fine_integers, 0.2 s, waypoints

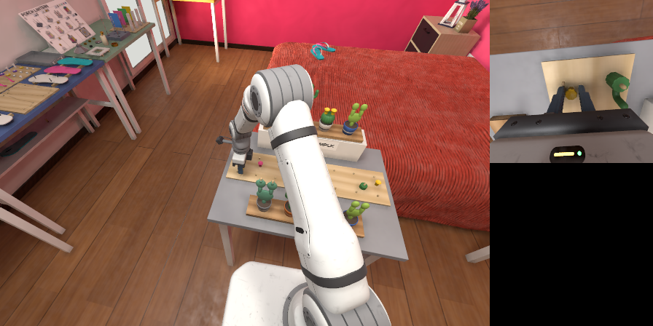R 565 269 23, 0 0 -100, 100 -5 0, 27. Base. Camera -1 162 752, 63 10 -77, 16 -99 0
56489,26897,2311,22720,21652,-56,2733,0,0,0

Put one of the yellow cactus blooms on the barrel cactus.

56505,26903,2383,22712,21647,-28,2233,68,-7,7
